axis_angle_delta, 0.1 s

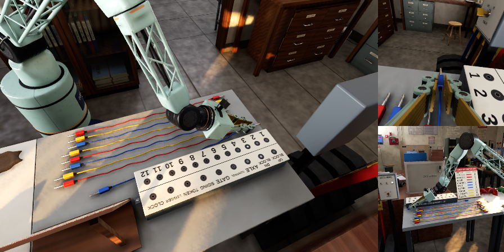R 817 -614 43, 86 -3 -50, -4 -100 0, 13. Base. Camera 361 -997 700, 27 56 -79, 93 -38 5

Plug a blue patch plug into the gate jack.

position: -0.5 -0.2 3.3; rotation: -0.13 0.97 0.22 3.4; gripper: 0.0
